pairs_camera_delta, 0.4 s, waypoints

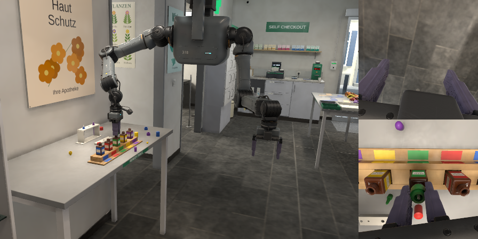R -359 75 1655, -4 97 24, -15 23 -96, 24. L 385 155 1292, -3 97 24, -96 -10 27, 94. Base. Camera 1473, 3 -97 -24

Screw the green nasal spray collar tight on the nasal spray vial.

R: position x=+0 y=+3 z=+1 grip=-24 | base forward=+0 left=+0 turn_left=+0.0
